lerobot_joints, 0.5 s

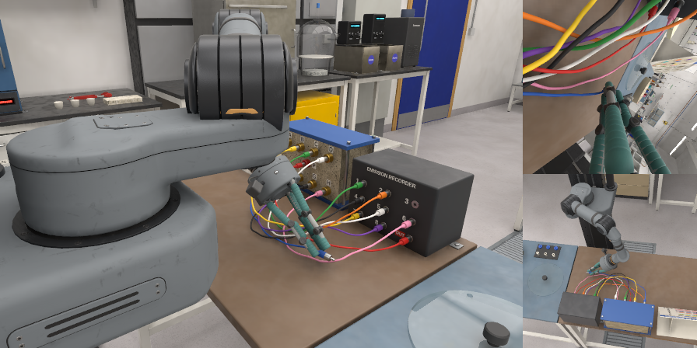R joints 6 -64 75 85 -56 77 -7, 470 105 50, 14 -74 -65, 91 -16 38, 16. Torso joints 930. Base. Camera -1 -369 473, 53 76 -37, 82 -57 0
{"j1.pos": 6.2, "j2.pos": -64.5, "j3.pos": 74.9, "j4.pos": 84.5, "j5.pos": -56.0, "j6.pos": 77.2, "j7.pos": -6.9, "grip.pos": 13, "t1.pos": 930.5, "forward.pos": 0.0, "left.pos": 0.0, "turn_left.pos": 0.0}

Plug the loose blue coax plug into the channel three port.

{"j1.pos": 18.4, "j2.pos": -84.0, "j3.pos": 59.7, "j4.pos": 107.5, "j5.pos": -72.5, "j6.pos": 66.1, "j7.pos": -1.5, "grip.pos": 0, "t1.pos": 930.6, "forward.pos": 0.0, "left.pos": -0.1, "turn_left.pos": 0.0}
